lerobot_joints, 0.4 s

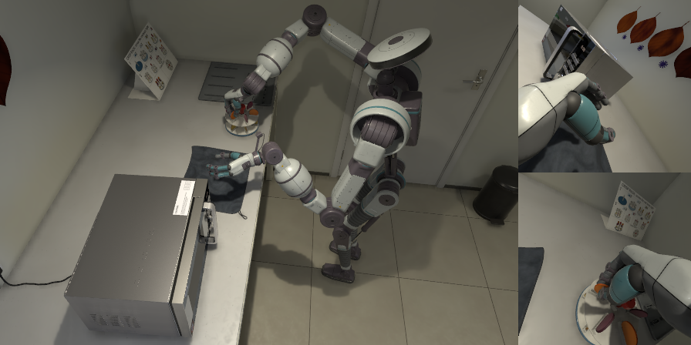R joints 124 14 -118 96 70 -72 104, 746 70 128, 0 0 -100, 96 -30 0, 0, tips 22 48 153, 34 67 155, 9 67 155. L joints 22 12 16 131 -19 -69 101, 647 481 191, 97 0 -26, 0 -100 0, 56, tips 21 -20 153, 34 -96 154, 9 -96 154. Torso joints 539. Base. Camera 40 1543 1439, 24 -64 -73, -93 -37 2
{"right_j1.pos": 124.3, "right_j2.pos": 14.2, "right_j3.pos": -117.9, "right_j4.pos": 95.9, "right_j5.pos": 70.0, "right_j6.pos": -71.8, "right_j7.pos": 104.3, "right_grip.pos": 0, "right_thumb_x.pos": 21.5, "right_thumb_y.pos": 47.9, "right_thumb_z.pos": 153.3, "right_index_x.pos": 34.1, "right_index_y.pos": 67.4, "right_index_z.pos": 154.9, "right_middle_x.pos": 8.7, "right_middle_y.pos": 67.4, "right_middle_z.pos": 154.9, "left_j1.pos": 21.5, "left_j2.pos": 12.1, "left_j3.pos": 16.3, "left_j4.pos": 131.0, "left_j5.pos": -18.6, "left_j6.pos": -68.8, "left_j7.pos": 101.4, "left_grip.pos": 47, "left_thumb_x.pos": 21.4, "left_thumb_y.pos": -19.7, "left_thumb_z.pos": 153.0, "left_index_x.pos": 33.7, "left_index_y.pos": -96.3, "left_index_z.pos": 154.4, "left_middle_x.pos": 9.2, "left_middle_y.pos": -95.9, "left_middle_z.pos": 154.4, "t1.pos": 538.7, "forward.pos": 0.0, "left.pos": 0.0, "turn_left.pos": 0.0}

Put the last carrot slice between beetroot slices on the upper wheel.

{"right_j1.pos": 123.5, "right_j2.pos": 14.1, "right_j3.pos": -118.1, "right_j4.pos": 96.0, "right_j5.pos": 69.0, "right_j6.pos": -71.4, "right_j7.pos": 104.7, "right_grip.pos": 0, "right_thumb_x.pos": 22.6, "right_thumb_y.pos": 60.5, "right_thumb_z.pos": 149.3, "right_index_x.pos": 32.7, "right_index_y.pos": 61.2, "right_index_z.pos": 152.7, "right_middle_x.pos": 8.1, "right_middle_y.pos": 60.8, "right_middle_z.pos": 152.0, "left_j1.pos": 21.5, "left_j2.pos": 12.1, "left_j3.pos": 16.3, "left_j4.pos": 131.0, "left_j5.pos": -18.6, "left_j6.pos": -68.7, "left_j7.pos": 101.4, "left_grip.pos": 47, "left_thumb_x.pos": 21.6, "left_thumb_y.pos": -20.3, "left_thumb_z.pos": 153.3, "left_index_x.pos": 33.6, "left_index_y.pos": -96.6, "left_index_z.pos": 154.4, "left_middle_x.pos": 9.3, "left_middle_y.pos": -96.1, "left_middle_z.pos": 154.5, "t1.pos": 538.7, "forward.pos": 0.0, "left.pos": 0.0, "turn_left.pos": 0.0}
